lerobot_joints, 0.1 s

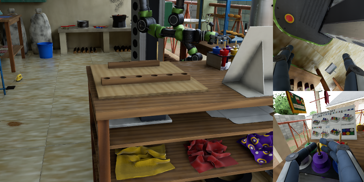R joints -11 2 88 92 -27 3, 696 -88 939, 100 -4 -3, -5 -100 -7, 9, tips 0 -13 146, 12 12 147, -12 13 146. L joints 21 -19 60 0 -105 0, 37 206 525, -38 -14 -91, -86 -31 41, 126, tips 0 75 145, 12 -74 147, -12 -74 146. Torso joints 608. Base. Camera 1647 -1392 1179, -76 55 -33, 59 81 1
{"right_j1.pos": -10.5, "right_j2.pos": 2.4, "right_j3.pos": 88.1, "right_j4.pos": 92.1, "right_j5.pos": -26.9, "right_j6.pos": 2.6, "right_grip.pos": 7, "right_thumb_x.pos": 0.0, "right_thumb_y.pos": -13.3, "right_thumb_z.pos": 145.9, "right_index_x.pos": 11.5, "right_index_y.pos": 11.5, "right_index_z.pos": 147.5, "right_middle_x.pos": -11.5, "right_middle_y.pos": 13.2, "right_middle_z.pos": 146.3, "left_j1.pos": 20.6, "left_j2.pos": -19.1, "left_j3.pos": 60.1, "left_j4.pos": -0.4, "left_j5.pos": -105.0, "left_j6.pos": -0.3, "left_grip.pos": 100, "left_thumb_x.pos": 0.0, "left_thumb_y.pos": 75.1, "left_thumb_z.pos": 145.5, "left_index_x.pos": 11.5, "left_index_y.pos": -74.1, "left_index_z.pos": 146.7, "left_middle_x.pos": -11.5, "left_middle_y.pos": -74.0, "left_middle_z.pos": 146.5, "t1.pos": 607.6, "forward.pos": 0.0, "left.pos": 0.0, "turn_left.pos": 0.0}

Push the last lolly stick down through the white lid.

{"right_j1.pos": -8.7, "right_j2.pos": 0.1, "right_j3.pos": 96.2, "right_j4.pos": 81.3, "right_j5.pos": -29.0, "right_j6.pos": 14.9, "right_grip.pos": 14, "right_thumb_x.pos": 0.0, "right_thumb_y.pos": -16.8, "right_thumb_z.pos": 145.3, "right_index_x.pos": 11.5, "right_index_y.pos": 16.3, "right_index_z.pos": 147.0, "right_middle_x.pos": -11.5, "right_middle_y.pos": 16.9, "right_middle_z.pos": 146.2, "left_j1.pos": 20.6, "left_j2.pos": -19.1, "left_j3.pos": 60.1, "left_j4.pos": -0.4, "left_j5.pos": -105.0, "left_j6.pos": -0.4, "left_grip.pos": 100, "left_thumb_x.pos": 0.0, "left_thumb_y.pos": 75.2, "left_thumb_z.pos": 145.4, "left_index_x.pos": 11.5, "left_index_y.pos": -74.1, "left_index_z.pos": 146.7, "left_middle_x.pos": -11.5, "left_middle_y.pos": -74.1, "left_middle_z.pos": 146.4, "t1.pos": 607.6, "forward.pos": 0.1, "left.pos": -0.2, "turn_left.pos": 0.0}
